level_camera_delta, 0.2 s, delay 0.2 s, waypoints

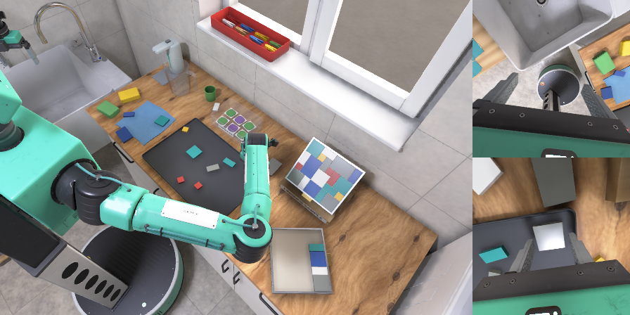R 67 1031 618, 0 100 0, 72 0 -70, 59. L -854 762 975, 0 100 0, 100 0 9, 110. Base. Camera 1065, 0 83 56, 100 0 0

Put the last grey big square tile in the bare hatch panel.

R500501501500500500500 L501500500500501499500 B500500500
